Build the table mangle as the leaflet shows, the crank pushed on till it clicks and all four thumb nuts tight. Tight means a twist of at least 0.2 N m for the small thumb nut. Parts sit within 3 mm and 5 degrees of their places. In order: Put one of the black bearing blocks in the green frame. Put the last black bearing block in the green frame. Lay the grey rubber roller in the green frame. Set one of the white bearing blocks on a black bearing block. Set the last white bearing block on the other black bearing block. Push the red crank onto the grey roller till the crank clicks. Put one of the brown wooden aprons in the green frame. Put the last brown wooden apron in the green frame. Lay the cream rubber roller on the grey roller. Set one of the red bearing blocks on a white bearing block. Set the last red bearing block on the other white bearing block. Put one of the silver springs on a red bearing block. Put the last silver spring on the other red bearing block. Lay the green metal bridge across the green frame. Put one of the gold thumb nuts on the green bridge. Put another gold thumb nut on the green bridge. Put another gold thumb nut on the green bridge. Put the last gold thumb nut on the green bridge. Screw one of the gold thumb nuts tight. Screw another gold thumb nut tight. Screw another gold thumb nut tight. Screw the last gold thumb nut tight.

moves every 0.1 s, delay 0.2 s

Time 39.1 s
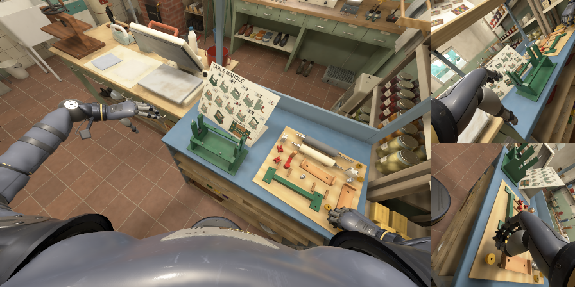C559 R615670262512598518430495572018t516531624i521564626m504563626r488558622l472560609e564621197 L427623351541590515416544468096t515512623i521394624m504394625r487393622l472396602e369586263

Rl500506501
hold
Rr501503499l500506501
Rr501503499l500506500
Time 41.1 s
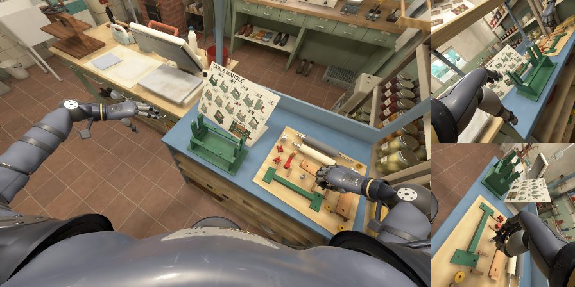C559 R596642298511598518425496566018t515530624i521564625m504563626r489566621l472574611e580622210 L427623351541590515416544468096t515512623i521394624m504394625r487393622l472396602e369586263

R465482538500498500500e503506538
R464484537501498500500e500506539
R462485536501498500500e497505540
R460486534500498501500e493503540
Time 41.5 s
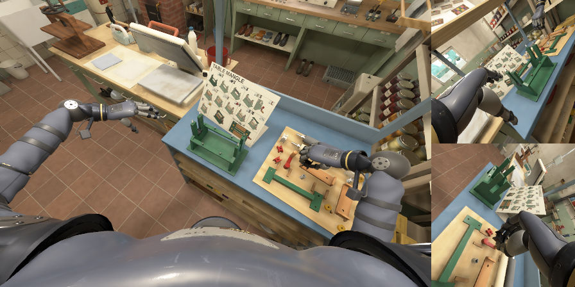C559 R581633315510598519422496563018t515530624i521564625m504563626r489566621l472574611e582625227 L427623351541590515416544468096t515512623i521394624m504394625r487393622l472396602e369586263

R458487532500497501500e490502539
R455488528501497500500e486502536
R452490523501497500500e482502532
R449492518501497500500e478502526
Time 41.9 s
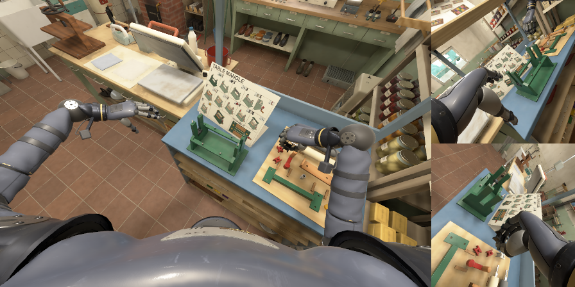C559 R563628330509598519420496560018t515530624i521564626m504563626r489566621l472574611e578626245 L427623351541590515416544468096t515512623i521394624m504394625r487393622l472396602e369586263

R447494513501497501500e485499522
R447496508500497501500e493497518
R448498505500497500500e499496516
R454504503501497500500e494498511
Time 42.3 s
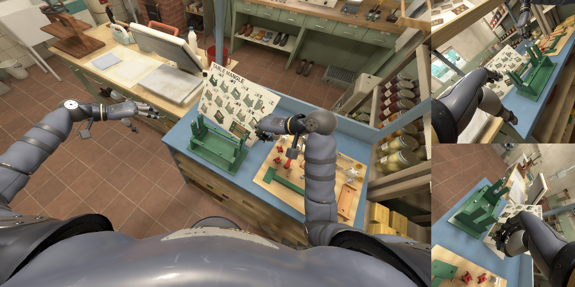C559 R540625336508598519417496556018t515530624i521564626m504563626r489566621l472574611e572626256 L427623351541590515416544468096t515512623i521394624m504394625r487393622l472396602e370586263

R463511502e495500505
R479516501500499501500e505499499
R494517500e509500493
R501512499
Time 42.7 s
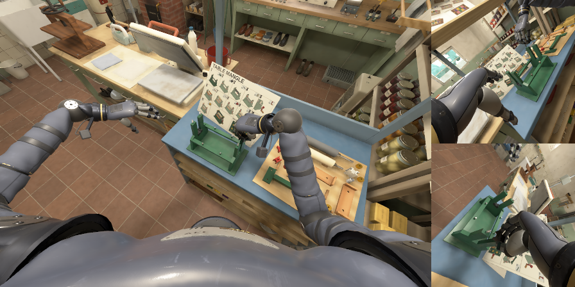C559 R523629338508598520416496554018t515530624i521564626m504563626r489566621l472574611e572625259 L427623351541590515416544468096t515512623i521394624m504394625r487393622l472396602e370586263

hold
hold
hold
hold
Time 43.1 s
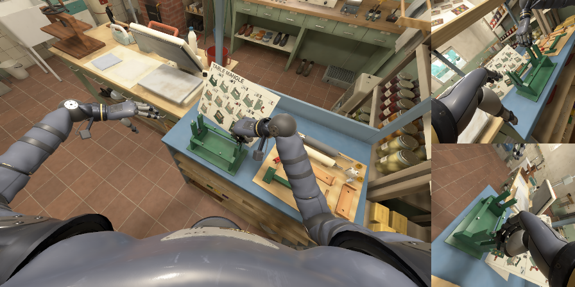C559 R523632337508598520416496554018t515530624i521564626m504563626r489566621l472574611e572625257 L427623351541590515416544468096t515512623i521394624m504394625r487393622l472396602e369586263

hold
R501500500499497502500
R502500500499495503500
R502501501499495503500
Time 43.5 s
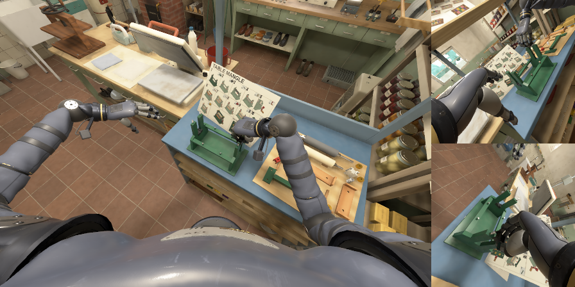C559 R523632337506598519415495552018t515530624i521564626m504563626r489566621l472574611e573625257 L427623351541590515416544468096t515512623i521394624m504394625r487393622l472396602e370586263

R501503501499496503500
R500504500
R500505500
R500505500
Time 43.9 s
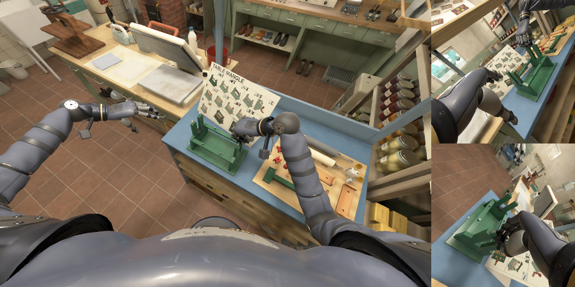C559 R523633338501598519412492547018t515530624i521564626m504563626r489566621l472574611e574625257 L427623351541590515416544468096t515512623i521394624m504394625r487393622l472396602e369586263

R500505499
hold
R500501500
hold
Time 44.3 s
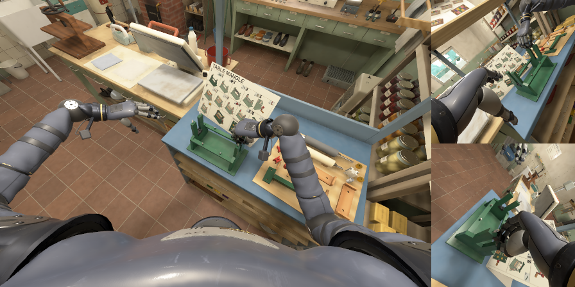C559 R523635338501598519412492547018t515530624i521564626m504563626r489566621l472574611e574625256 L427623351541590515416544468096t515512623i521394624m504394625r487393622l472396602e369586263

hold
R500505500501503498500
R499510500503506495500
R498513499507505494500
R498514498510503493500
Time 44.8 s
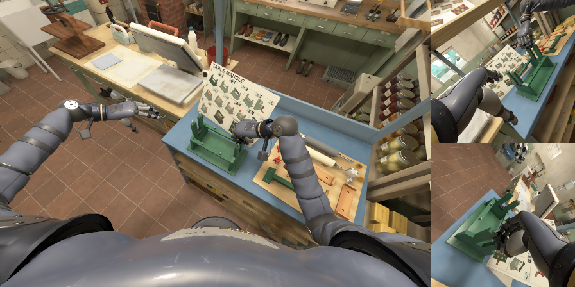C559 R523637338504598519414494550018t515530624i521564625m504563626r489566621l472574611e574626254 L427623351541590515416544468096t515512623i521394624m504394625r487393622l472396602e369586263

R499512498513501492500
R499508498515500491500
R499508498515500490500
R499508498515500491500
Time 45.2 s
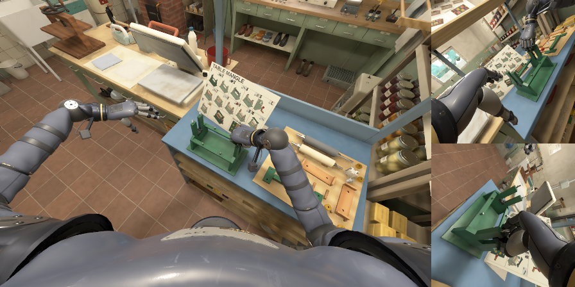C559 R523642338516592535415495552018t515530624i521563625m504563626r489566621l472574611e574628246 L427623351541590515416544468096t515512623i521394624m504394625r487393622l472396602e370586263

R499508498515500491500
R499509498515500491500
R499509499514500491500
R499510499514500491500
